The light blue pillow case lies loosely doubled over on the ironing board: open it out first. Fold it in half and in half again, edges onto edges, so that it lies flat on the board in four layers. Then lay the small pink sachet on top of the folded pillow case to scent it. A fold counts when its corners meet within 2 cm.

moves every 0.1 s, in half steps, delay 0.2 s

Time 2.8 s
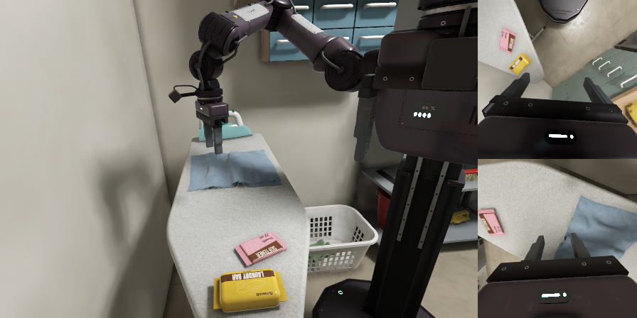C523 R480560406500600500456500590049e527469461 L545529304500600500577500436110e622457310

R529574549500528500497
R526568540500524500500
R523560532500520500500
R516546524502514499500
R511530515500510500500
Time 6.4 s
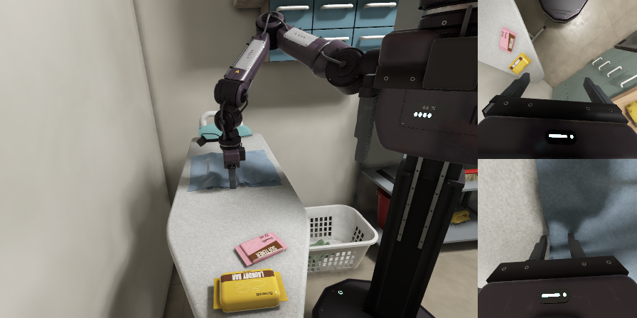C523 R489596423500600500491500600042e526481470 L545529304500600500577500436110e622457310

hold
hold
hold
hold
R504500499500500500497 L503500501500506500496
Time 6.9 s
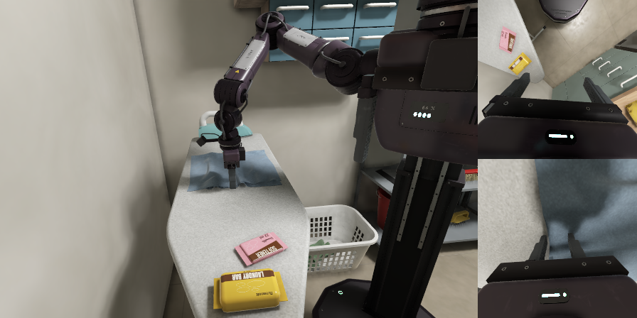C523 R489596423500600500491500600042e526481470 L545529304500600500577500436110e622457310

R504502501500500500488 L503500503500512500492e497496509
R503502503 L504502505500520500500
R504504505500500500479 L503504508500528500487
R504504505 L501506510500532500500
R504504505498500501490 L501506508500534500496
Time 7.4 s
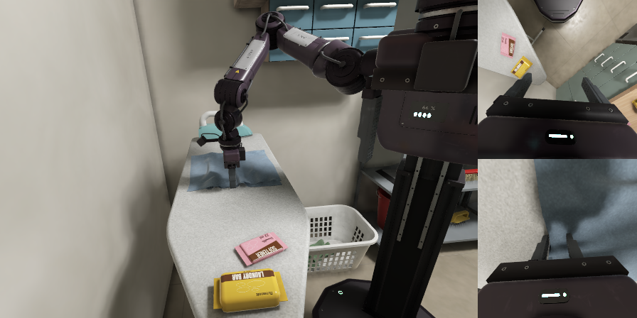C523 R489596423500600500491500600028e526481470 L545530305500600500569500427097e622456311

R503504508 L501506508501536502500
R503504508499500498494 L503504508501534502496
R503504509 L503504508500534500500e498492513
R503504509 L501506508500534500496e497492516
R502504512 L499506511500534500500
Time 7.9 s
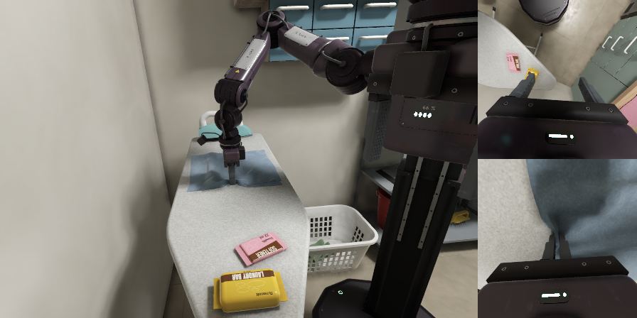C523 R489596425500600501491500600007e527480470 L545531307500600500541500409089e623456312

R503504514 L502504512500536500496
R502504512500500500500 L501504510500536500500
L501506510500534500495
L501506508500534500500
L499506509500534500495
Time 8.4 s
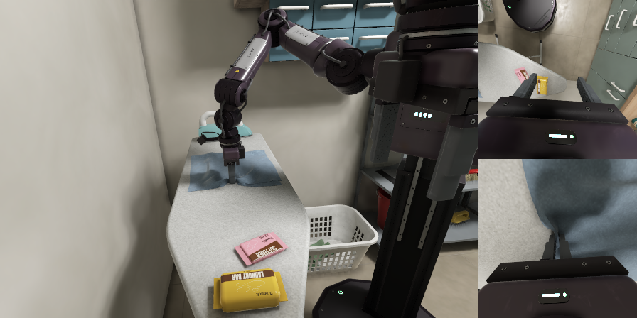C523 R489596427500600500491500600007e528479470 L544533309500600500509500400076e623454314

R503502503 L498506507500534500500
R504502499 L498506507501534502495
R506498485 L498506507501536502500
R507496470 L497506505500536500495
R508496453 L497508505500534500500
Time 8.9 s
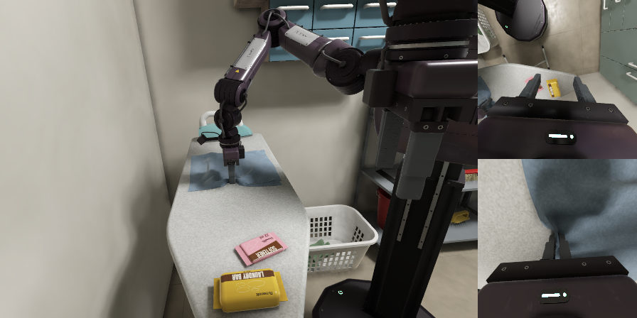C523 R489596427500600500491500600007e528479470 L543535312500600500476500403066e623453316

R509496438 L497508505500534500495
R511496431 L497508505500534500500e492496515
R510498429 L497508505501534502495e492496515
R510498429 L497508505501534502500
R509500434 L497508505498532501500
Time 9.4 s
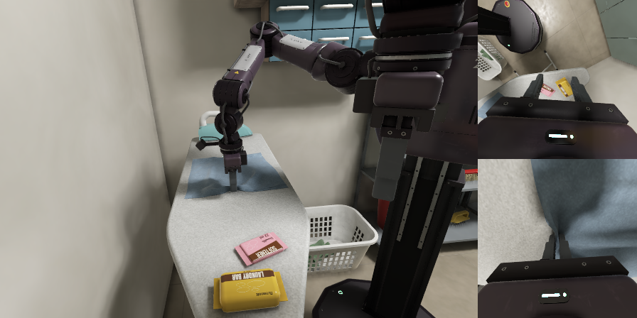C523 R490596411501600500491500600007e521487468 L541538313501600500445501416051e621453319

R507498458e474554485 L499504504498520501500
Re490504489
Re497478491
Re499472490
R503498501e497470486
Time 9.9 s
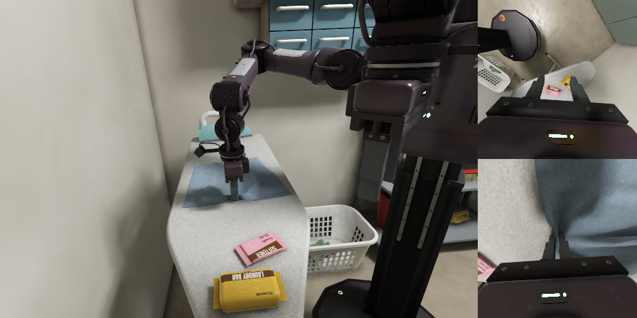C523 R491596400501600500491500600007e514500465 L540539314500600500430500428051e621452320

Re499466484
Re499460479 L502498499500500500496
R505498484e489488479 L503500501500510500500
R507496458e475522475 L499504504500522500500
R506498443e468522462 L497508505500528500500
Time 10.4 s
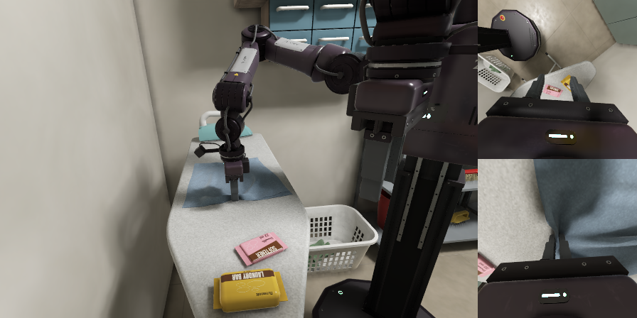C523 R492596400501600500491500600007e514490461 L540539314500600500430500429051e621452321

R509500438e468496443 L497508505500532500500
R510498435e470502442 L497506505501534502495
R511498446e474536467 L497506505501532502500
R508498460498500501510e480554484 L498506507499530503500e490508495
R505498477e488542489 L496506512497530505500
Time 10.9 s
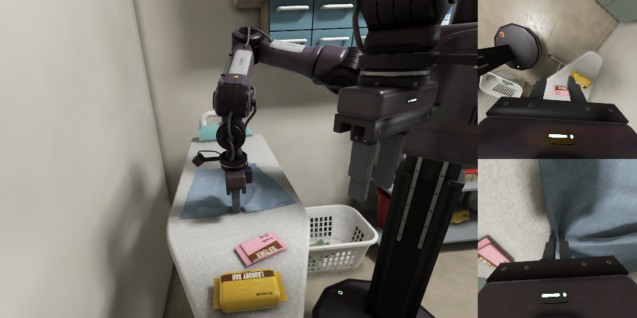C523 R493596384501600501491499600007e506492449 L539541315500600500412500452042e620452322

R503498489498500501522e494524494 L496508512498532507500
Re497512497 L496506512497534509500
R503496497501500502533 L497508511497534509500
L496508512497532509500
L493508511497532509500
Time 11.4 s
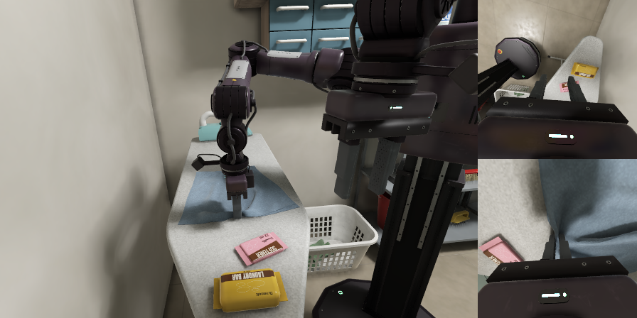C523 R494596379500600500491500600007e504501448 L537543318494600498402494481042e620452322

L494508513497534509500e500506487
R503496501 L494508513495534510500e500506487
R501486502 L496508512495534510500
R497472499500500500503 L496506514497532509500
R488458496e502474493 L496506514497532509500
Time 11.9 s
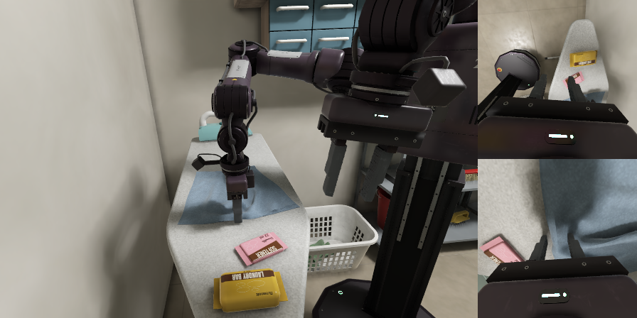C523 R493595379500600500491500600040e503501447 L534546321484599498402485513042e622452320

R475448494500500500507e504456486 L494508513497534509500
R451454485e501446470 L494508513497534509500
R429468477500500500510e495454453 L494508515495532510500
R416480475e491464442 L496510518493532511500e499504496
R414486476 L497514522492530513500e500508487
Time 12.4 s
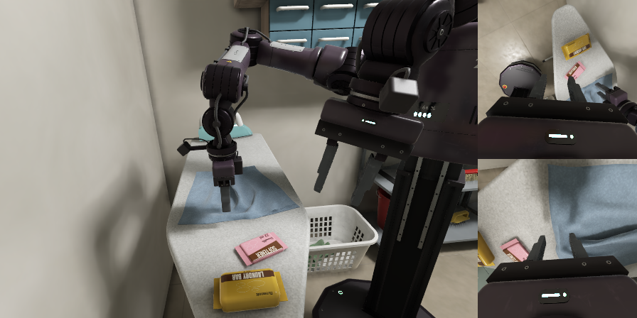C523 R485584376500600500491500600050e504493445 L532548325476597501413478544042e623451319

R432488479 L499514523491528516500e501504489
R457492485 L500514525489528516500
R481494494 L501512527489530516500
L499514528489530516500
L498516526489528516500
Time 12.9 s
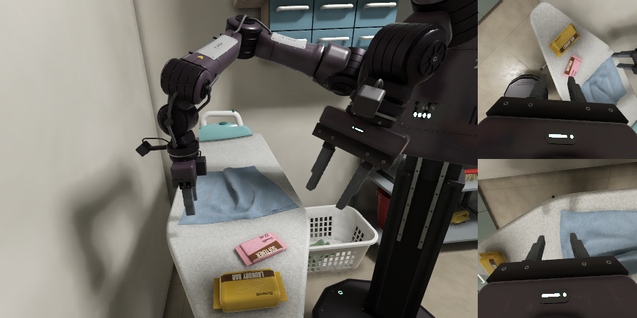C523 R466582371500600500491500600050e503487432 L530553331463593501432473568042e624451318

L498516526489528516500
L498514526489528516500
L498514526489528516500
L499514528489530518500
L501514527489530518500
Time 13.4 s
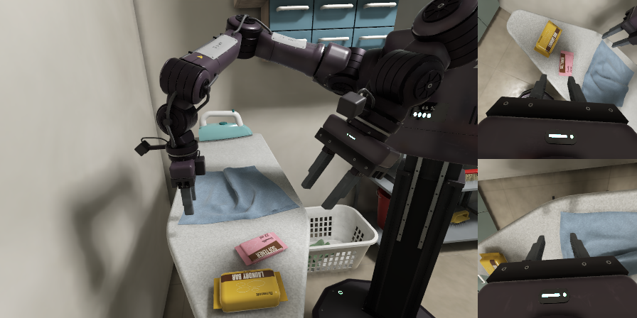C523 R466582371500600500491500600050e502487431 L529557338450586503458473587042e624451320

L501514527489528516500e488516483
L501514527489528516500
R502498499 L499514528489528516500
L499514528489528516500
L500516532488528515500
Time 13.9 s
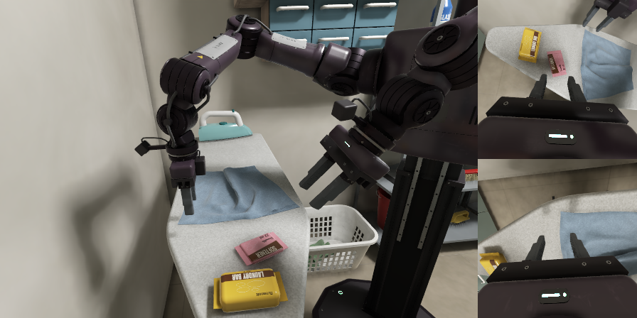C523 R466582371500600500491500600050e502487431 L528561346438578510488479597042e622453318

L502520537490528514500e476522491
L504530549489524512500e466538480
L506542561486520509500e453552478
L507550571485518507500e443564481
L508552575487514504500e442574484
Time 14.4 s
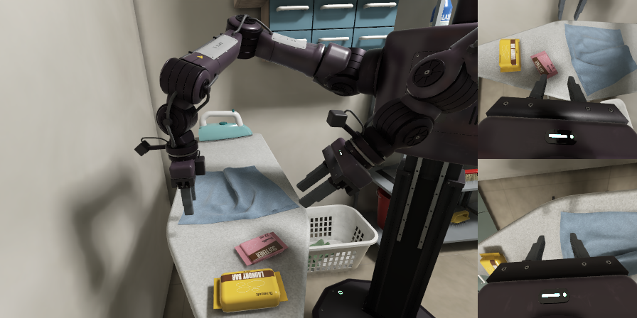C523 R466582371500600500491500600050e502487431 L528568357432571517515490598042e616458316

L510542562491510503500e453568486
L507526540494508502500e470550491
L504512518e485526494
Le493512498
L504498501
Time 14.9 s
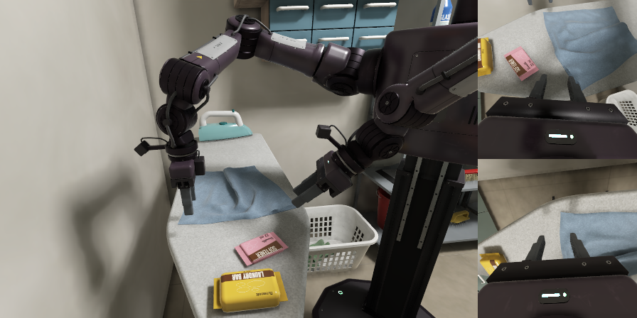C523 R466582371500600500491500600050e502487431 L529579372432571518526500597042e603475312

hold
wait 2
R504496501
R505496503 L504498501
R505496503
L504498501
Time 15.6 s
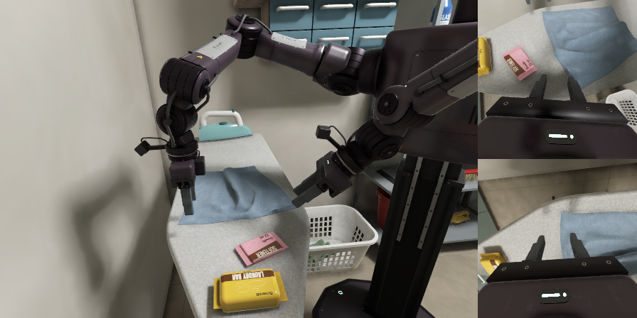C523 R466582371500600500491500600050e502487431 L529579372432571518526500597042e602476312

hold
hold
R501502504 L503502508500498500503e494512500
R498506507500500500497 L501506516499496498504e485524501
R495514510 L498514530499494496500e475538506
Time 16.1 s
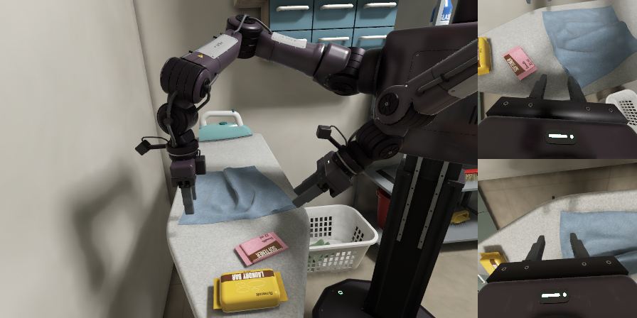C523 R466581371500600500491500600050e503487432 L529579372432571518526500597042e602476312

R494516513 L495518535499492496500e469552508
R495510510 L500512525e479562488
L503502509e494566464
R504498499 L504498499e502570457
Le506574460
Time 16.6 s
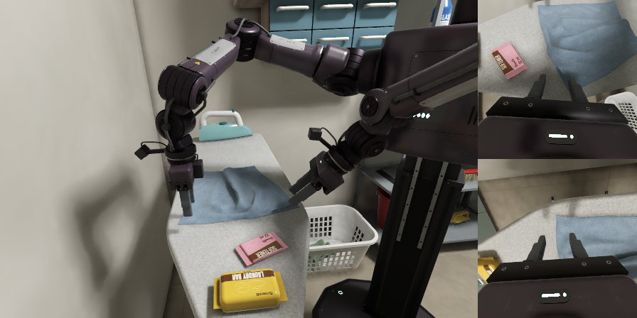C523 R464585374500600500491500600047e502488432 L528583379433573515521500598046e597487311

Le508574466
Le507580470
Le513582477
Le515580482
Le515574489
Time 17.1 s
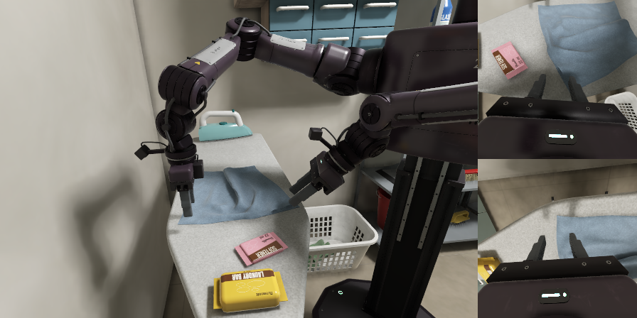C523 R464585373500600500491500600047e502488432 L528583379433573515521500598046e599507301

Le517578494
L503498501500500500503e517578501
R499504504 L501506515499496498500e499560523
R494516513 L497518535499492496500
R489522518 L495522548498490494500
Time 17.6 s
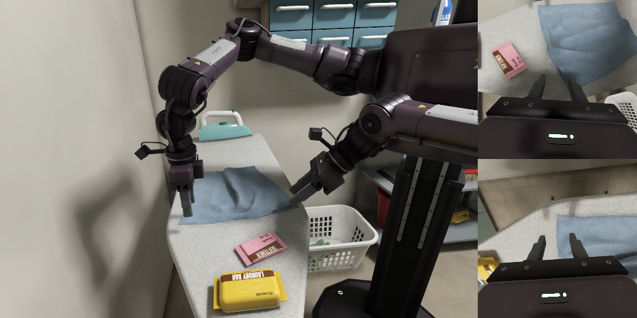C523 R464585373500600500491500600047e502488432 L528583379433573514521500598046e603528298

R489522518 L495522548498490494500
R491516511 L499518536499492496500
R496510508 L501512523499494498500
L503504509
L503498503
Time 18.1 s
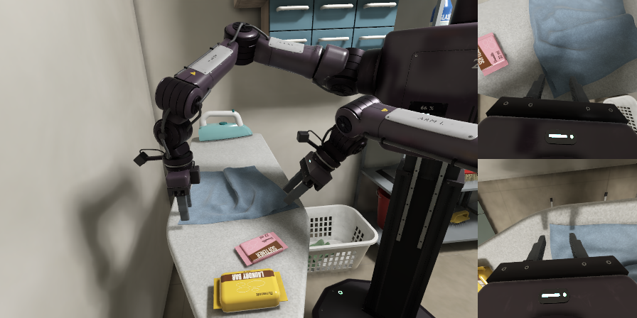C523 R461591377500600500491500600047e501490433 L527589390436577508513500599049e596534311

R503498501 L503498501
hold
R503498501
R504502499 L502502499
R505506496 L503508497
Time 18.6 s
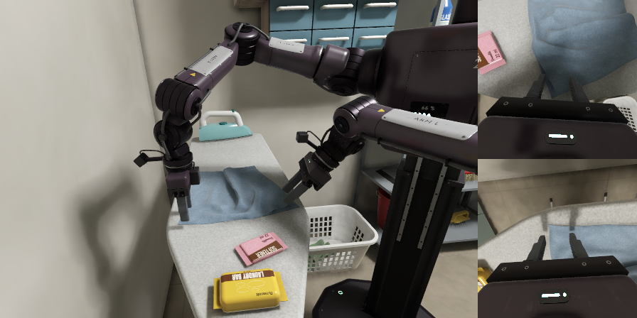C523 R461591377500600500491500600047e501491433 L527589391436577508512500599049e595535313

R503514495 L504516494
R503520495500500500494 L504520494500500500495
R505518496 L503518495
R503510497498500501486 L503512497500500500486
R503506497 L504508494
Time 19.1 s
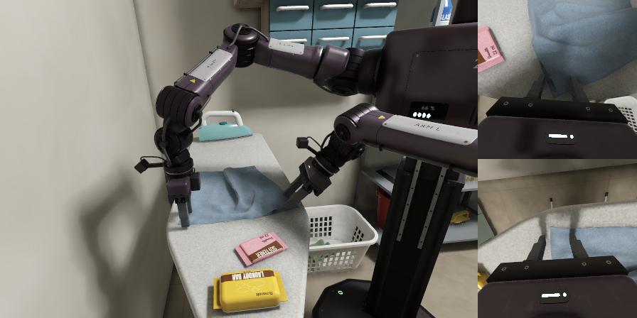C523 R461595376501600500491500600047e501492431 L527593390436577508512500599049e596535312

R504502494501500502477 L502502493500500500478
R503502489 L500502487
R502502487500500500490 L499502484500500500490
R504502486497500499490 L500502481
R504502486497498499492 L501502483500500500492
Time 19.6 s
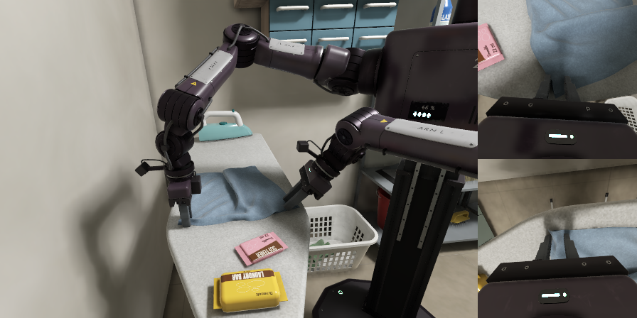C523 R461596375500600501491499600019e500492429 L527595389436577508512500599020e597535311

R504502486500498500492 L499502485
R506502485500500500492 L499502484497500499495
R506502485 L500502481
R504502486497500499494 L501502483
R503502489 L501502485
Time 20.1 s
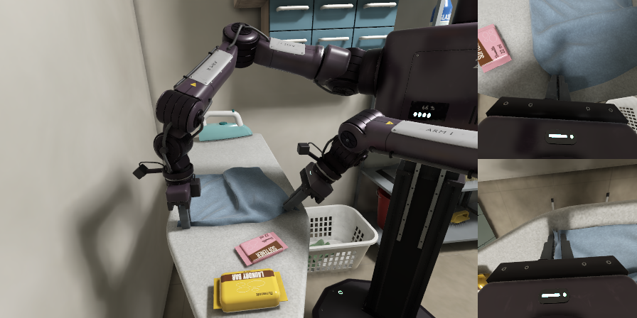C523 R462596371500600501491499600008e500492426 L526595385436577508512500599002e598534308

R503504491 L500502487
R504504492 L501504489500500500490
hold
hold
R503504497
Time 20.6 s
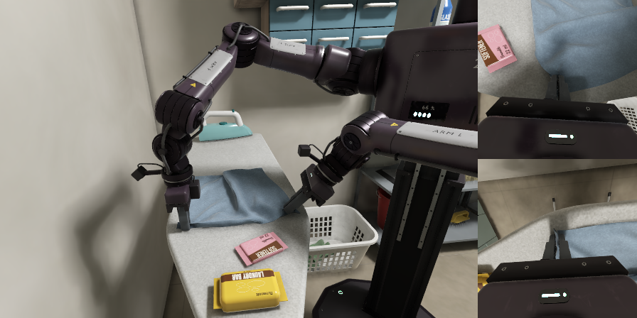C523 R462596369500600500491500600007e500492424 L526595382436576509512499599002e600534305

R503502497 L501502496
R503500497 L501500496
R503490497 L503490495
R504478499 L503476495
R503456501498500501500 L504454494501500502500
R501436504494500500500 L507436496500504506500
R502418506487500500500 L509420495502508512500
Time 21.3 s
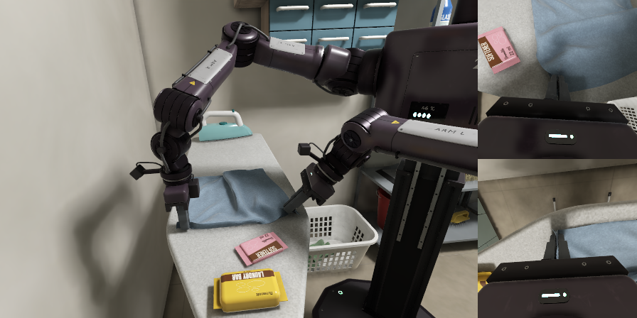C523 R461594369500600500491500600004e500491424 L526593381436577508512500599002e600533305

R502404506483500499500 L507406496503510516500
R499398504482500497500 L506398494502512518500
R499402504482500497500 L506400494503512520500
R499422504485500499500 L505420496503510516500
R501446504489500499500 L506444498503508509500
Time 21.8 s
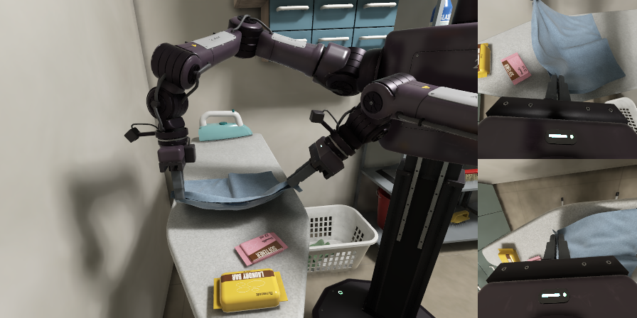C523 R461572370501599488491512599004e504486437 L527570379429569514520500598002e603525298

R501470504 L504470499502504506500
hold
R502498499500500500500
hold
R504498501 L504498501
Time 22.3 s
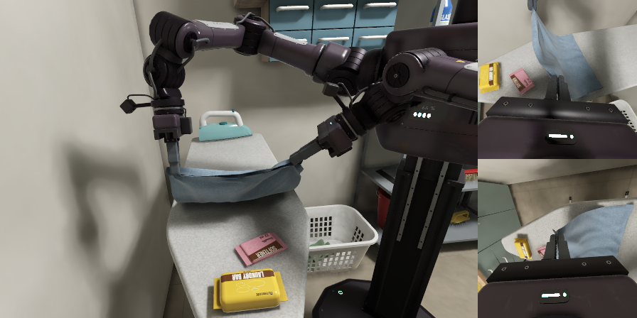C523 R460559371502598480491521597004e506485443 L527557379424562520525500597002e606522294

hold
hold
hold
hold
R503488497498500501500 L503490495
R503478491496500499500e503484491 L503478491500498500500
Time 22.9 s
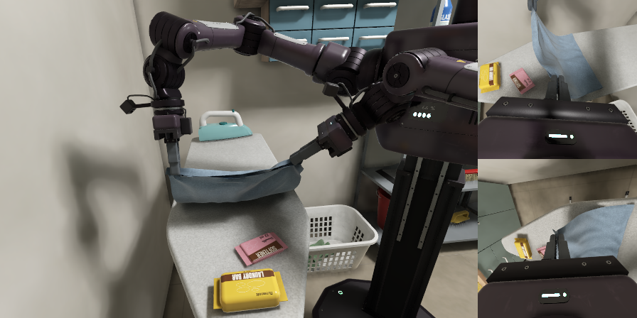C523 R460559371502598479491521597004e506485443 L527557379424562520525500597002e606522294

R503462484494500500500e508472487 L505464484500494500500e498488501
R506448479492500501500 L506450475500492500500
R505432471489500499500 L505434465500488500500e500446494
R504424463487500498500 L505422458498486501500e509402490
R506418454487500498500 L507418451498486501500e528380484
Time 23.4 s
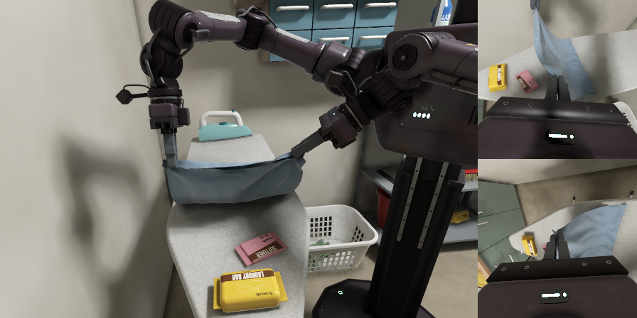C523 R460552367502597475491525596004e508481442 L527550375423562517522500598002e606518293

R506416449487500498500 L509418444500486500500e546380485
R508418442487500498500 L509420438500486500500e554400486
R508424436485500501500 L508422436500486500500e559418487
R507434434487500500500 L507432434500488500500e556448483
R507444434489500499500 L507444432500490500500e548476480
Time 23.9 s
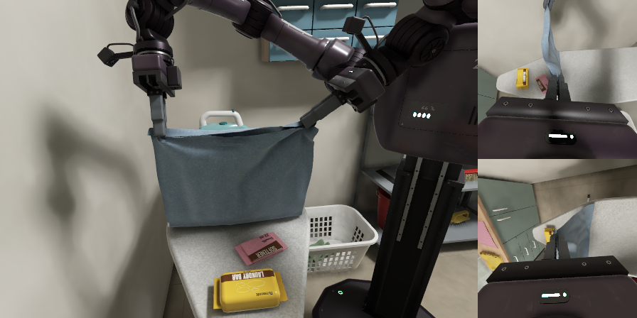C523 R461530354504593463492537593004e510473435 L529528361422562507509500600002e615489290

R507458432492500501500 L507458432500492500500
R507468432494500500500 L509468432
R508478436 L509480434
R509486440 L509488440501498502500
R511492450 L509492451
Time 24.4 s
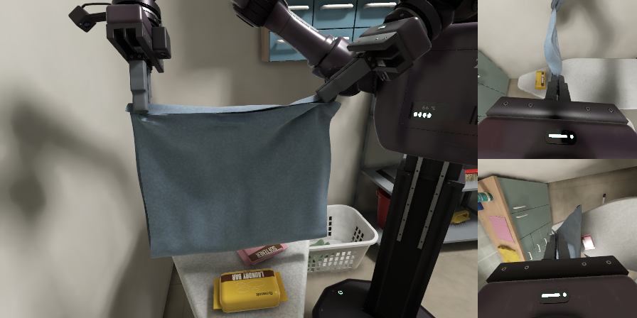C523 R462517336504589455492545589004e511468423 L530514342422562501501500600002e629482284

R508496461 L506494462
R504496475 L504496475
R504496486 L505498484
R504496492
R506498498 L504498499
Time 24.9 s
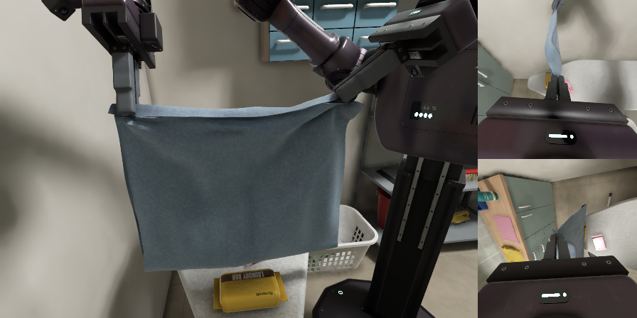C523 R463515322504589455492545589004e513467411 L531513329421562500500500600002e637486279

hold
hold
hold
hold
hold
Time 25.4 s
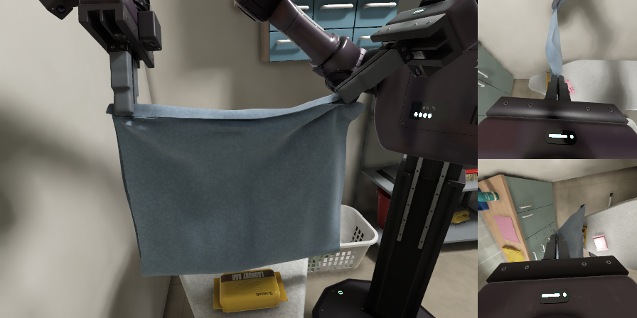C523 R463515322504589455492545589004e513467410 L531513328421562500500500600002e638487279

hold
hold
hold
hold
hold
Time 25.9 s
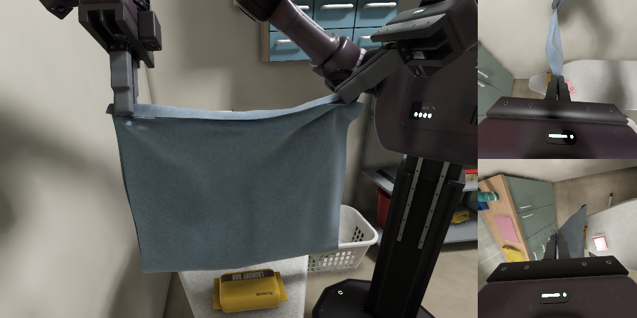C523 R463515322504589455492545589004e513467410 L531513328421562500500500600002e638487279

hold
hold
hold
hold
hold
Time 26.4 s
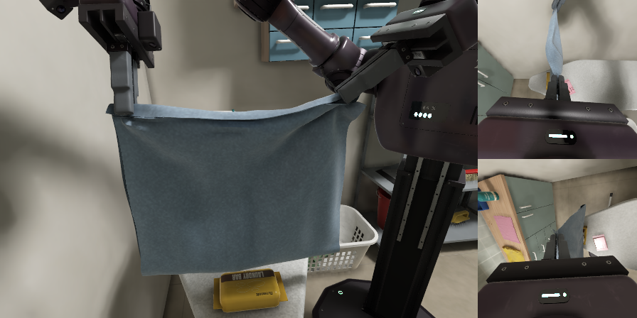C523 R463515322504589455492545589004e513467410 L531513328421562500500500600002e638487279

hold
R504508501 L504508501
R504520501 L504522501
R503540508 L503540508
R502556518503500501500 L501554516499502498500
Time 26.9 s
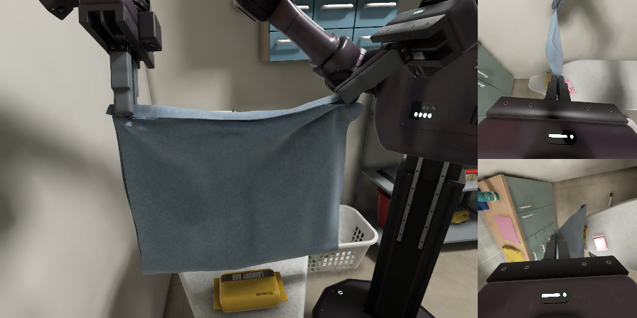C523 R464515322504589455492545589004e512467411 L531513328421562500500500600002e638487279

R500566538509500501500 L499566536
R497570554511500501500 L497572554499504498500
R497574566513500500500 L498574568499506496500
R498576575515500501500 L498576575501506496500
R498576575516500503500e487528530 L498576577501506496500
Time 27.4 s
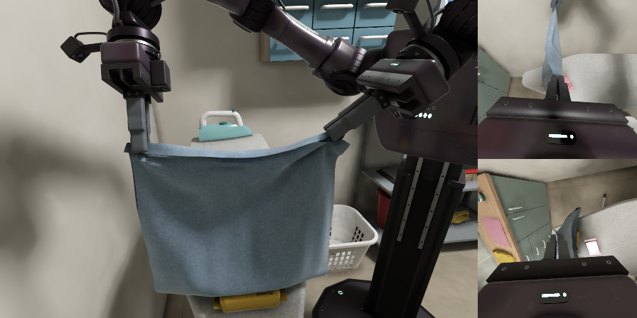C523 R463531329504591460491541591004e508472418 L530529335422563501502500600002e632493279

R497574573515500501500 L499576572501506496500e441520530
R497574573515500501500 L497576573501506496500
R497574573518500503500 L496574571499506496500
R499572572518500503500 L498572570499506496500
R498570570517500501500 L499572568501506496500
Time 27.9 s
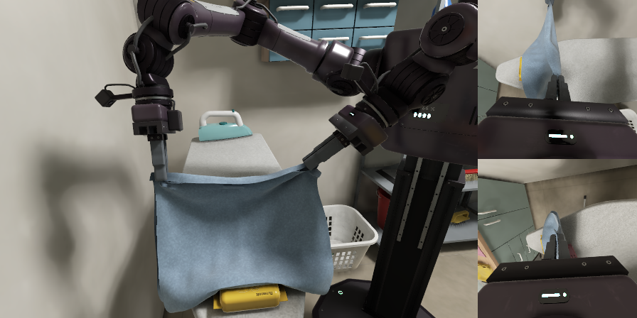C523 R461553349503596473491527596004e505480429 L528551355425566506507500600002e616499286

R498570568517500501500 L498572568501506496500
R497570566516500503500 L497570566499506498500
R497568566516500503500 L497568566499506498500
R497566566517500501500 L499568566499506498500
R499560559515500501500 L499562559501506497500
